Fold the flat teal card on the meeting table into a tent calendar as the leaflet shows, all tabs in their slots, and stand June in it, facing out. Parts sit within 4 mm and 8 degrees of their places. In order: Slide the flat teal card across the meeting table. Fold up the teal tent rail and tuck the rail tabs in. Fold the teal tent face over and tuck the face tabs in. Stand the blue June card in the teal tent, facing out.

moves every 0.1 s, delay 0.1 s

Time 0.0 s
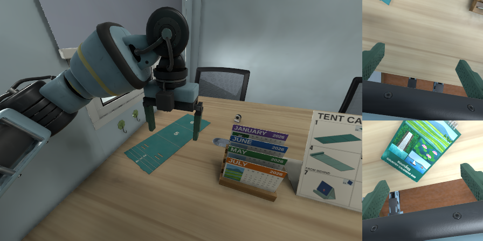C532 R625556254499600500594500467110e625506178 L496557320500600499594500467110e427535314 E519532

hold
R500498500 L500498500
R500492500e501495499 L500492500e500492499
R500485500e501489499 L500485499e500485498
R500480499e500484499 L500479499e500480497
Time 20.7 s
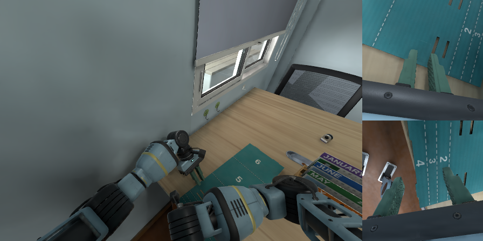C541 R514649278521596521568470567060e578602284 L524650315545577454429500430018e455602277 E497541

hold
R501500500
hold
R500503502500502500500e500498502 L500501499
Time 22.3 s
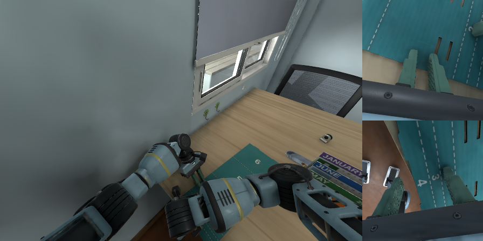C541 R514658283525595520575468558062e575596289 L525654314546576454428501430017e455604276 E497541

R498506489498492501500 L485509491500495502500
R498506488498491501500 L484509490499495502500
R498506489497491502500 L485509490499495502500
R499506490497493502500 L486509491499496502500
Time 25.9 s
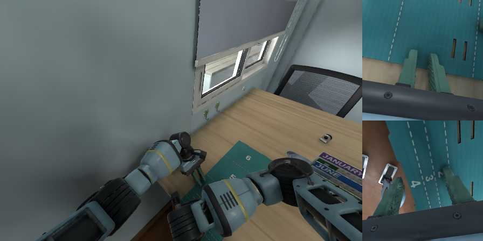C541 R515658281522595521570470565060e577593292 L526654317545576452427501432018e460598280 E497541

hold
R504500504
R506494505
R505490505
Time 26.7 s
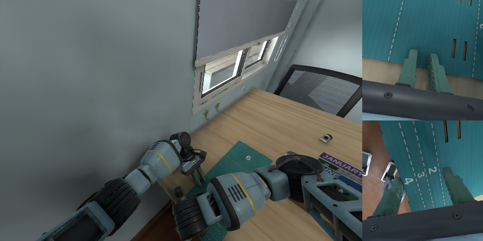C541 R517651282518597517571475566061e582589293 L526654316545576452427500432018e460598280 E497541

R508485510497500504500
R510484512497500503500
R511485513498500503500
R508491509
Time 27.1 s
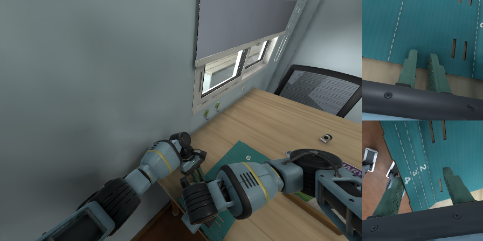C541 R521644286513598512572482568060e590584294 L526654316545576452427500432018e460598280 E497541

hold
hold
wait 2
R501501503
R502502504
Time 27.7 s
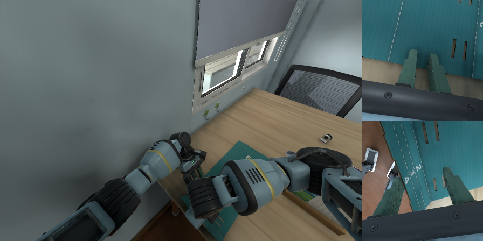C541 R521644286513598512572482568061e591583294 L526654316545576452427500432018e460598280 E497541

hold
R502501503
hold
hold
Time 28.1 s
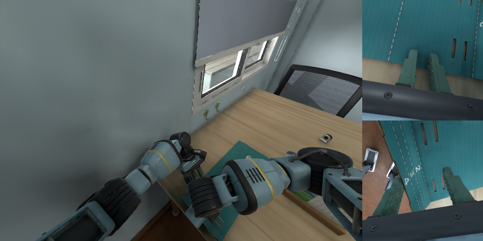C541 R522644287513598512572482567061e591583293 L526654316545576452427500432018e460598280 E497541

hold
R501501502500500500460
R501501502500500500460
R501501502500500500460
R501501502499500500460
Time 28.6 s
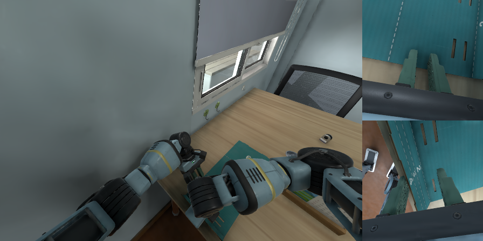C541 R522644287513598512572482567029e591583293 L526654316545576452427500432018e460598280 E497541

R501501502499500500471
hold
hold
hold
R501501502499500501500
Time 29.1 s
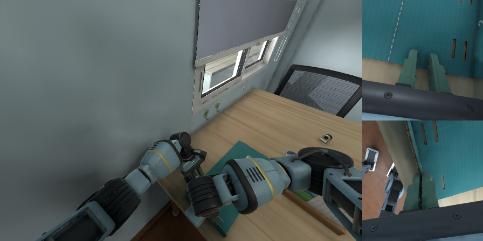C541 R522644287513599512572483567002e591583293 L526654316545576452427500432018e460598280 E497541

R501502502494500506500
R502501503490500511500
R504501505489500512500
R505501506490500511500
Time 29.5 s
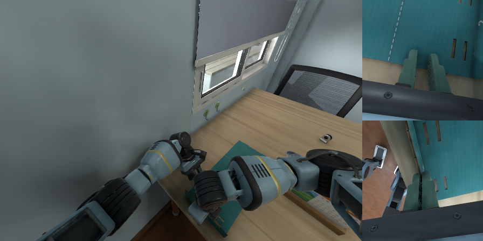C541 R522644287502600501573498568002e600582290 L526654316545576452427500432018e460598280 E497541

R505502506491500510500
R505502506491500510500
R505502506491500510500
R504503505490500510500
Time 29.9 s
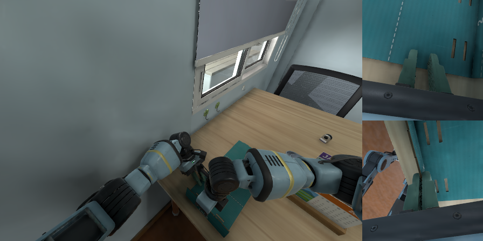C541 R524644289486598487572519567002e609581285 L526654316545576452427500432018e460598280 E497541

R501503502489500512500
R498503500488500513500
R497504498488500513500
R497506498488500513500e506506492
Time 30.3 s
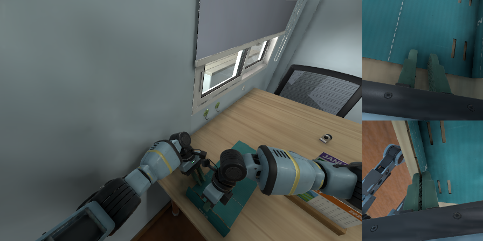C541 R524644289469591471566542562002e614583280 L526654316544576452427500432018e460598280 E497541

R496509498487500513500
R497512498488500513500
R497514498488500512500
R498514499488500512500
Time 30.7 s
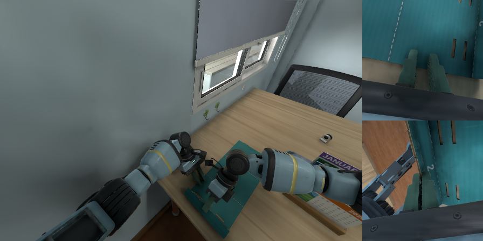C541 R523646288452576455555566551002e615587276 L526654316545576452427500432018e460598280 E497541

R499513500488499512500
R499511500490500511500
R495506496494500506500
R492501493
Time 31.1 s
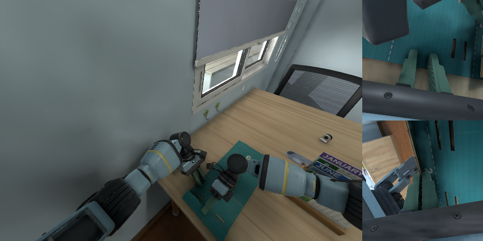C541 R522650287440558444543582539002e613593273 L526654316544576452427500432018e460598279 E497541

R490501491
R488505490
R489512490
R491515492
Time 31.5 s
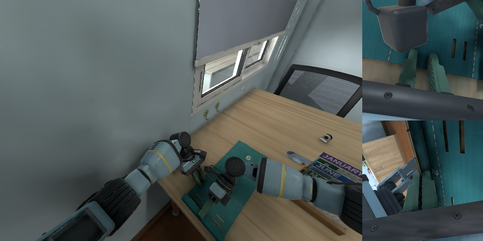C541 R518651284440558444542582539002e611595273 L526654316544576452426500432018e460598279 E497541

R495513496
R500505501
R504495504502500498500
R507488507503500497500e507487505
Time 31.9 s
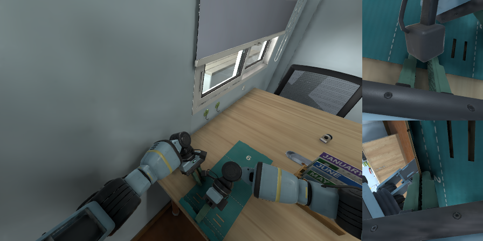C541 R516653282440557444542582539002e611596273 L526654316544576452426501432018e460598279 E497541

R508487508503500497500
R507490508502500498500
R505496505
hold
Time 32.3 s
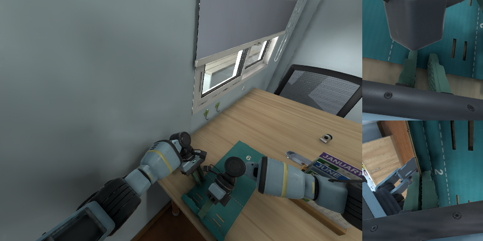C541 R519648285443562446546579542002e614591274 L526654316544576452426500432018e460598279 E497541

hold
hold
R501502501503500497540
R501503502506500494540
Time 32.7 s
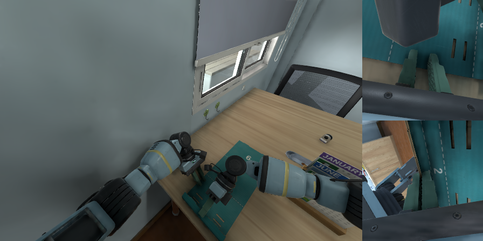C541 R520648285443562447546578542002e614591275 L526654316544576452426500432018e460598279 E497541

R501502502507500493540
R501502502507500492530
R502504503509500490500
R503505504511499488500
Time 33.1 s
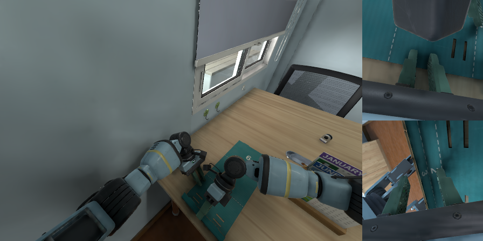C541 R520649285451574454555567550050e614588277 L526654316544576452426500432018e460598279 E497541

R504504505512499487500
R504504505512500487500
R505503505512500487500
R506501506512500487500
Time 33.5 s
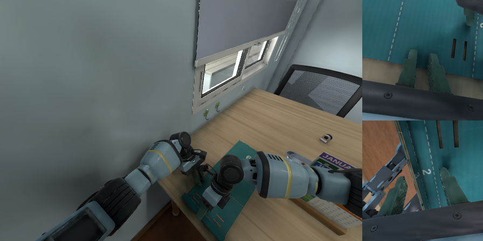C541 R522650287468590469565544561050e611585281 L526654316544576452426500432018e460598279 E497541

R506500507512500487500e490492513
R506500506512500487500e488493513
R506499507512500487500e486495512
R507499507512500487500
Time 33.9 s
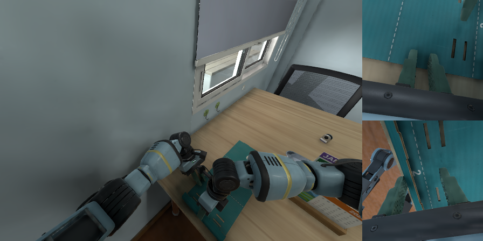C541 R524650289487598488572518567051e606582286 L526654316544576452426500432018e460598279 E497541

R507500508511500488500
R507501508510500489500
R507501508508500492500
R507501507505500495500
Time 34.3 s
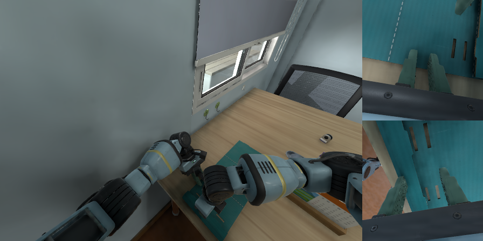C541 R527649291504600504573494568051e601581290 L526654316544576452426501432018e460598279 E497541

R505502506502500497500
R503503504
hold
hold
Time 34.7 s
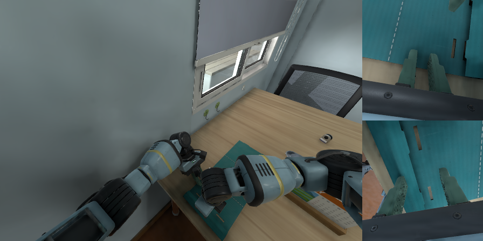C541 R528649293508599507572489568051e601581290 L526654316544576452426501432018e460598279 E497541

hold
R500504501
R500505500
hold
